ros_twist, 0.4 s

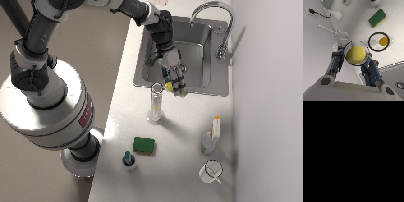R 537 70 1215, 34 -49 -80, -50 63 -60, 49. Camera 507 -428 2045, -6 46 -89, 99 13 0

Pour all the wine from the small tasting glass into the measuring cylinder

twist: {linear: {x: -0.009, y: -0.007, z: 0.013}, angular: {x: 0.02, y: -0.46, z: -0.12}}
gripper: {position: 0.037}
